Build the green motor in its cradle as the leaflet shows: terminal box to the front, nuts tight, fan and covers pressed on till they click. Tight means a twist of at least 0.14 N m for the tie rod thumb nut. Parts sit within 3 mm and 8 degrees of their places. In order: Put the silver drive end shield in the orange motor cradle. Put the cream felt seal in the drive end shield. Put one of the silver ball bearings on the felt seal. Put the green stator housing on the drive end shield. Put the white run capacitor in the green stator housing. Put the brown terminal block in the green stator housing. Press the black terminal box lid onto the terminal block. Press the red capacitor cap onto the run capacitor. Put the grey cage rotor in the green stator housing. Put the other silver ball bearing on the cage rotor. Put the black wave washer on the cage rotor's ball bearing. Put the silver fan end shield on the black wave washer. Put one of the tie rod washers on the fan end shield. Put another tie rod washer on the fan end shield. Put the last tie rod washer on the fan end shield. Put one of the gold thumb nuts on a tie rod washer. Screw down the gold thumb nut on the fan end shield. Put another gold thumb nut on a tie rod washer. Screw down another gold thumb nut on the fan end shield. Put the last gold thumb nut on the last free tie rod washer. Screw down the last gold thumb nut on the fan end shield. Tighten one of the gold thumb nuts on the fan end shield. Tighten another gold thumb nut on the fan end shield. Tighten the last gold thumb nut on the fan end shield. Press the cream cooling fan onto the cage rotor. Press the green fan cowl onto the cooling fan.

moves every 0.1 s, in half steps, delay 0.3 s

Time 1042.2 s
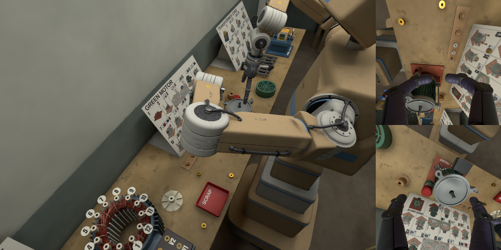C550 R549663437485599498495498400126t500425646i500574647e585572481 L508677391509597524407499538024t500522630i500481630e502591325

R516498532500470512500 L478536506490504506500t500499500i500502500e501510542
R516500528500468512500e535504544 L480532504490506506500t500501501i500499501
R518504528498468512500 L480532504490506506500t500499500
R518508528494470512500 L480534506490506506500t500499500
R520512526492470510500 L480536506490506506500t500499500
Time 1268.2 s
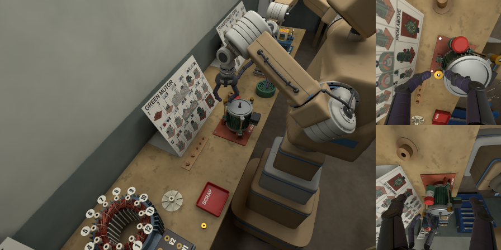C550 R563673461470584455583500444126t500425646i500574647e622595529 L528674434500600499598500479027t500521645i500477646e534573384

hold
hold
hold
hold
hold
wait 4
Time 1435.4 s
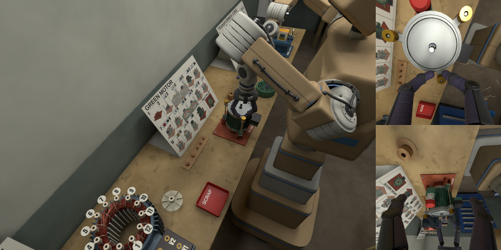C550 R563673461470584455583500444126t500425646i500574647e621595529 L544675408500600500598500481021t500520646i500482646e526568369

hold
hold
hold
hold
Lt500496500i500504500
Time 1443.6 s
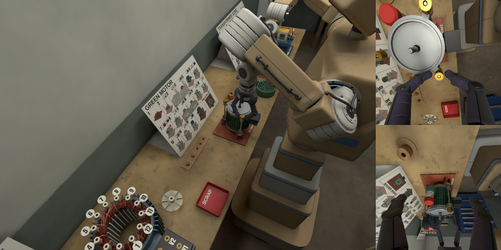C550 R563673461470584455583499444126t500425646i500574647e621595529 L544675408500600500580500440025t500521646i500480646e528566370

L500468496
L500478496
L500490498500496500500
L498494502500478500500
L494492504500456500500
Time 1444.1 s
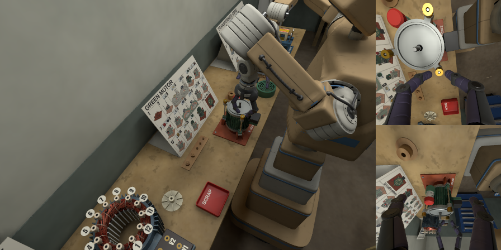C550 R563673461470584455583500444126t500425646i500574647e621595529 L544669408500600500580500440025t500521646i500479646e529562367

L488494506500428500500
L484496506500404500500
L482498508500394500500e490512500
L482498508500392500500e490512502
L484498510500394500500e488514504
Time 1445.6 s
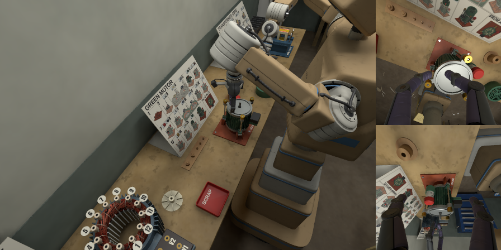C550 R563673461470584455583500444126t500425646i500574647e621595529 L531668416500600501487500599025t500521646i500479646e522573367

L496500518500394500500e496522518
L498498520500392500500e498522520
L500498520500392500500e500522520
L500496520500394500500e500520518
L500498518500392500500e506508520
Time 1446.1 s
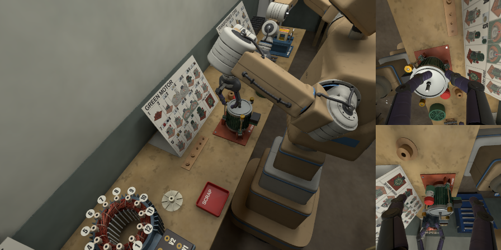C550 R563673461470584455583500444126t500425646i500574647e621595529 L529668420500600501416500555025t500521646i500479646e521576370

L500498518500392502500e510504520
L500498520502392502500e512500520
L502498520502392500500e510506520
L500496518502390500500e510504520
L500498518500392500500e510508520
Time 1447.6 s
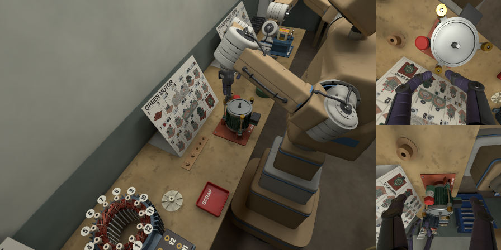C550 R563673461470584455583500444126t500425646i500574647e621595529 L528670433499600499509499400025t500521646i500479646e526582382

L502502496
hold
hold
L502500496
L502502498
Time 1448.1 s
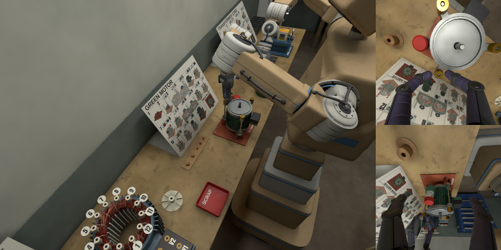C550 R563673461470584455583500444126t500425646i500574647e621595529 L528674433499600500509500400025t500521646i500479646e525584382

L500506498
L500506496
hold
hold
hold
hold
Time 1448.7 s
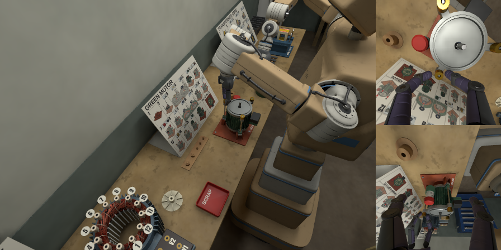C550 R563673461470584455583499444126t500425646i500574647e621595529 L528675433499600500509500400025t500521646i500479646e525585382

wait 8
L500498496
hold
hold
hold
hold
hold
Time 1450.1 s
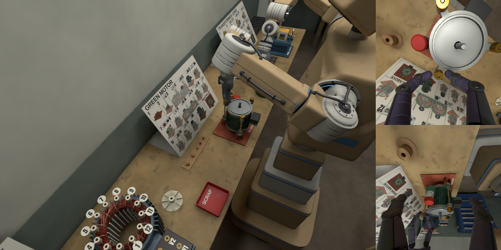C550 R563673461470584455583499444126t500425646i500574647e621595529 L528675433499600500509500400025t500521646i500479646e524585382

hold
hold
hold
hold
hold
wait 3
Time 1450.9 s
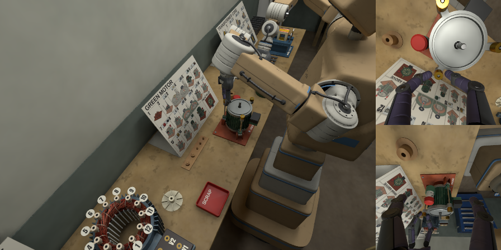C550 R563673461470584455583499444126t500425646i500574647e621595529 L528675433499600500509500400025t500521646i500479646e524585382

hold
hold
hold
hold
hold
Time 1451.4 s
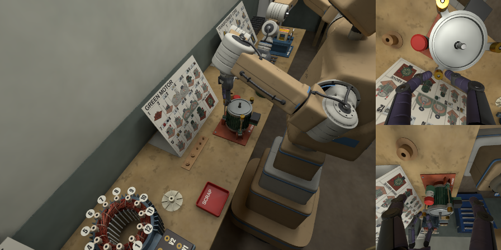C550 R563673461470584455583499444126t500425646i500574647e621595529 L528675433499600500509500400025t500521646i500479646e524585382

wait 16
Lt500496500i500504500
hold
Lt500496500i500504500
Lt500496500i500504500
Lt500496500i500504500
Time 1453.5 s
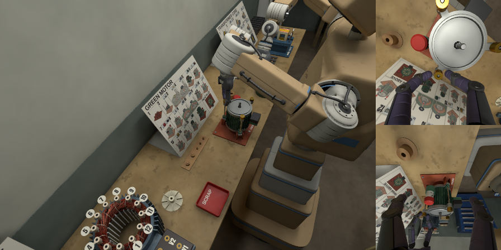C550 R563673461470584455583499444126t500425646i500574647e621595529 L528675433499600500509500400022t500519646i500481646e524585382

Lt500496500i500504500
Lt500496500i500504500
Lt500501500i500505500
Lt500499500i500501500
Lt500495498i500506497
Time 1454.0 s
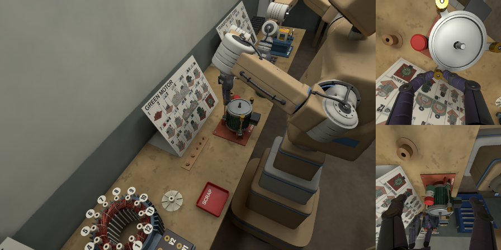C550 R563673461470584455583500444126t500425646i500574647e621595529 L528675433499600500509500400013t500515646i500485647e524585382

Lt500491497i500510496
Lt500491496i500512495
hold
Lt500491497i500512495
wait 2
L502498498500508500500
L502498498500522500500
L502498498500544500500
L502498498500568500500
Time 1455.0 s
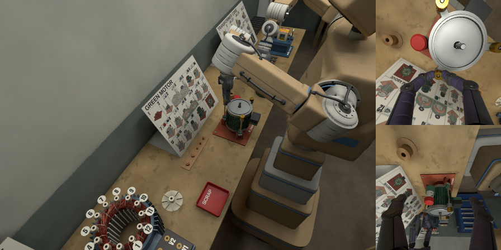C550 R563673461470584455583500444126t500425646i500574647e621595529 L528675433499600500507500400008t500513646i500488646e525585382

L502498498500582500500e512482504
L500498496500586500500e512478504
L500500496500584500500e510482504
L500500496500586500500e510486504
L502500496500586500500e512488504
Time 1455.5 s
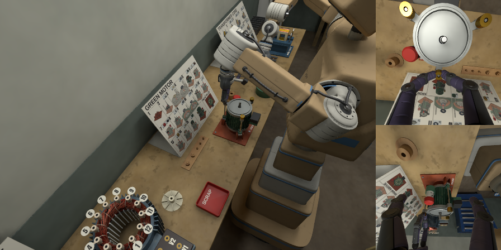C550 R563673461470584455583499444126t500425646i500574647e621595529 L528675433499600500451500413006t500512646i500490645e527581383

L502500496502586500500i500511496e512488504
L502500496502572500500
L502500496500552500500
L502500498500530500500
L502500498
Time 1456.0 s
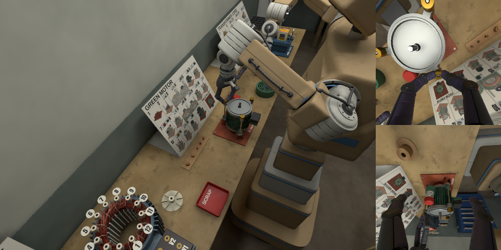C550 R563673461470584455583500444126t500425646i500574647e621595529 L528675433500600501405500469005t500512646i500490645e529577383

hold
hold
hold
hold
hold
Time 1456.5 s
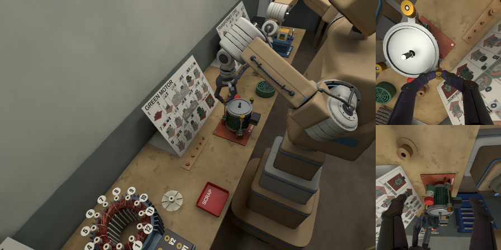C550 R563673461470584455583499444126t500425646i500574647e621595529 L528675433500600501402500482005t500512646i500490645e530577383

hold
hold
hold
hold
hold
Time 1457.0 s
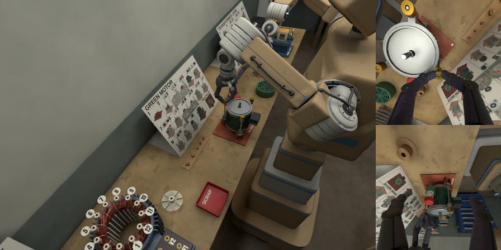C550 R563673461470584455583500444126t500425646i500574647e621595529 L528675433500600501402500482007t500513646i500489645e530576383

hold
hold
hold
hold
hold
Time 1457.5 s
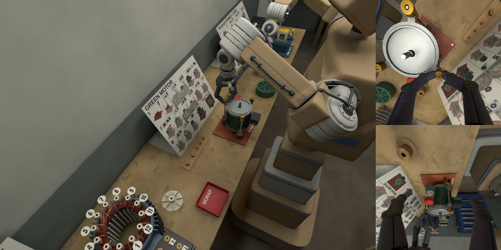C550 R563673461470584455583499444126t500425646i500574647e621595529 L528675433500600501402500482006t500512646i500489645e530577383

hold
hold
hold
hold
hold
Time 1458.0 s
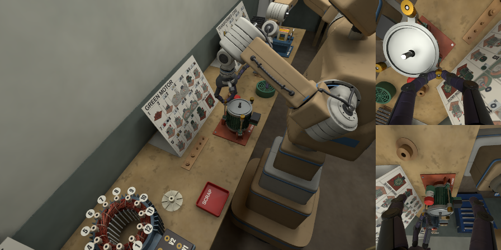C550 R563673461470584455583499444126t500425646i500574647e621595529 L528675433500600501402500482006t500512646i500490645e530576383

hold
hold
hold
L502504496500514502500
L502506496500530500500
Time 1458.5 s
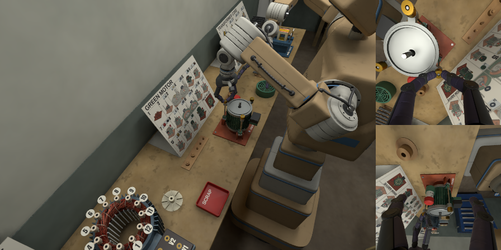C550 R563673461470584455583500444126t500425646i500574647e621595529 L528675433500600501402500482006t500512646i500490645e530576383

L502504496500550500500
L502504496500562500500e500506504
L502504496500568500500e494510502
L502504496500572500500e494510502
L502504496500572500500e500504504
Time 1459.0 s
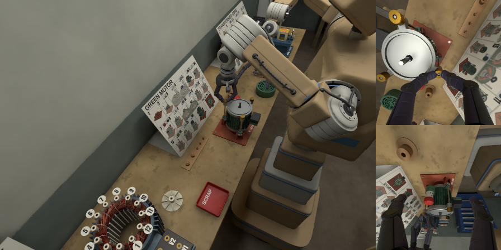C550 R563673461470584455583500444126t500425646i500574647e621595529 L528675433499600501401499513006t500512646i500490645e531575383

L502506496500570500500e500508504
L502504496500570500500e500506504
L500506496500572500500e498508504
L500504496500572500500e500506504
L500504496500570500500e498510504
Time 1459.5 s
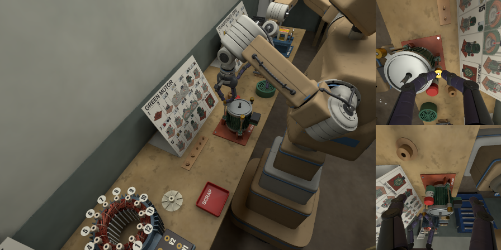C550 R563673461470584455583499444126t500425646i500574647e621595529 L528675433500600501428499569006t500512646i500490645e531576383

L500504496500556500500t500501500i500498501e496512504
L500504496500540500500t500497499i500503499e496510504
L500504496500522500500t500493498i500509497
Lt500490496i500514495
hold
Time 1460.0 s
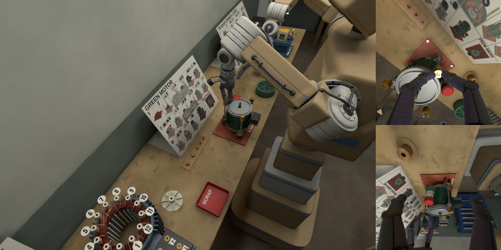C550 R563673461470584455583500444126t500425646i500574647e621595529 L528675433501600501474499597011t500514646i500486646e530576383

Lt500492497
hold
hold
hold
Li500511496
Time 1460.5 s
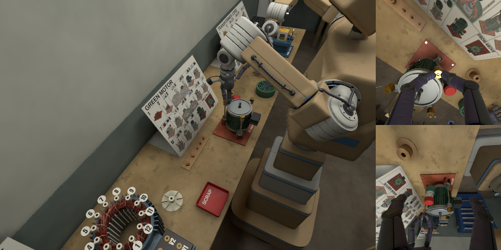C550 R563673461470584455583500444126t500425646i500574647e621595529 L528675433501600501477499597007t500512645i500489645e530576383

hold
hold
hold
hold
hold
hold
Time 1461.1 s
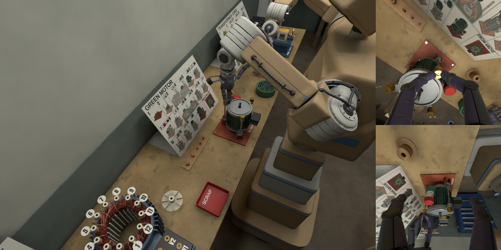C550 R563673461470584455583500444126t500425646i500574647e621595529 L528675433501600501477499597006t500512645i500489645e530576383

hold
hold
hold
hold
hold
hold
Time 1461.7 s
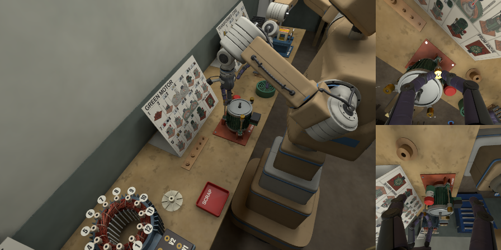C550 R563673461470584455583499444126t500425646i500574647e621595529 L528675433501600501477499597006t500512645i500489645e530576383

hold
hold
hold
hold
hold
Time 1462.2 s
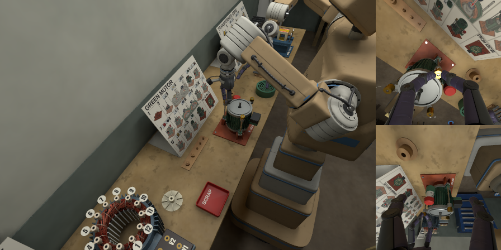C550 R563673461470584455583500444126t500425646i500574647e621595529 L528675433501600501477499597006t500512645i500489645e530576383

hold
hold
hold
hold
hold
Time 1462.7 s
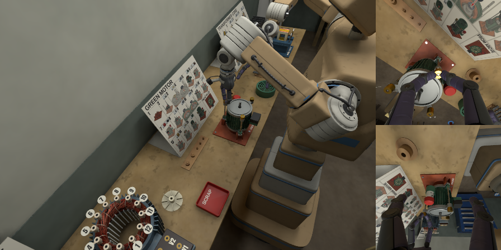C550 R563673461470584455583499444126t500425646i500574647e621595529 L528675433501600501477499597007t500512645i500488645e530576383

hold
hold
hold
hold
hold
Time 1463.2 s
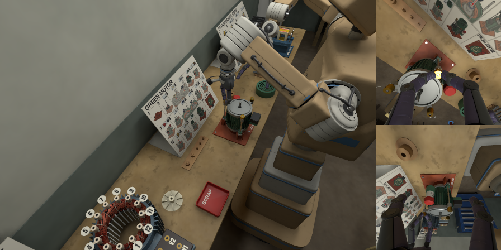C550 R563673461470584455583499444126t500425646i500574647e621595529 L528675433501600501477499597006t500512645i500489645e530576383

hold
hold
hold
hold
hold
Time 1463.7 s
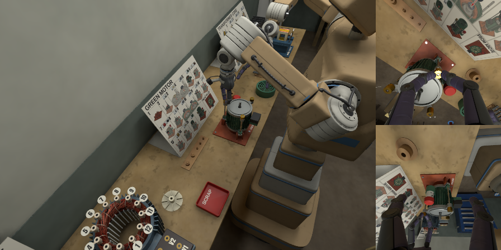C550 R563673461470584455583500444126t500425646i500574647e621595529 L528675433501600501477499597007t500512645i500488645e530576383

hold
hold
hold
hold
hold
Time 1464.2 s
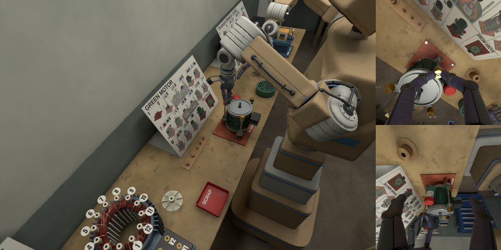C550 R563673461470584455583500444126t500425646i500574647e621595529 L528675433501600501477499597007t500512645i500488645e530576383

hold
hold
hold
hold
hold
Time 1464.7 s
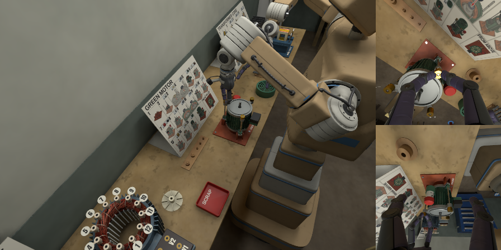C550 R563673461470584455583500444126t500425646i500574647e621595529 L528675433501600501477499597007t500512645i500488645e530576383

hold
hold
hold
hold
Lt500494498i500509497
Lt500498499i500503499
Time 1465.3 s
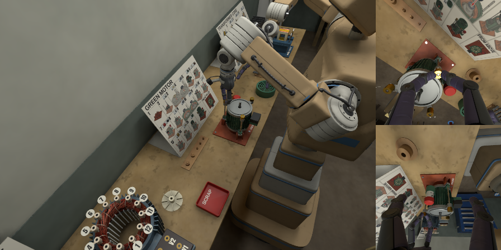C550 R563673461470584455583499444126t500425646i500574647e621595529 L528675433501600501477499597007t500512645i500488645e530576383

Lt500504501i500496501
Lt500507501i500493501
Lt500507501i500493501
Lt500504500
hold
hold
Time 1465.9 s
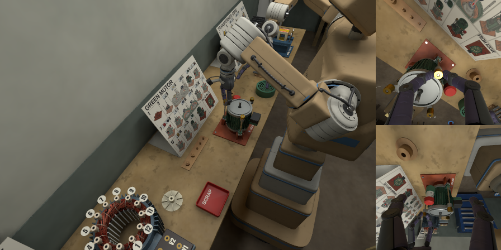C550 R563673461470584455583499444126t500425646i500574647e621595529 L528675433501600501477500597015t500517646i500485646e530577383

hold
hold
hold
hold
hold
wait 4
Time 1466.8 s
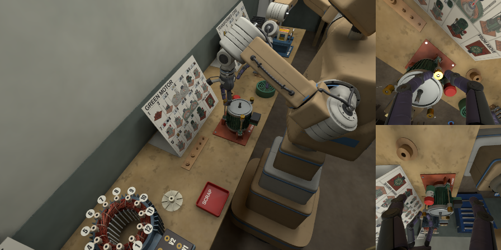C550 R563673461470584455583499444126t500425646i500574647e621595529 L528675433501600501477499597023t500521646i500481646e530576383

hold
hold
hold
hold
hold
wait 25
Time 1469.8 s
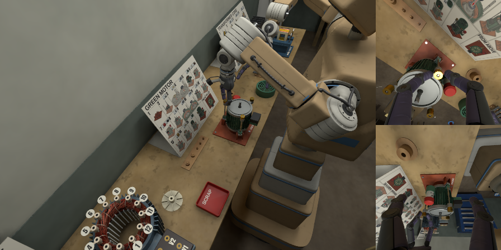C550 R563673461470584455583499444126t500425646i500574647e621595529 L528675433501600501477499597023t500521646i500481646e530576383

hold
hold
hold
hold
hold
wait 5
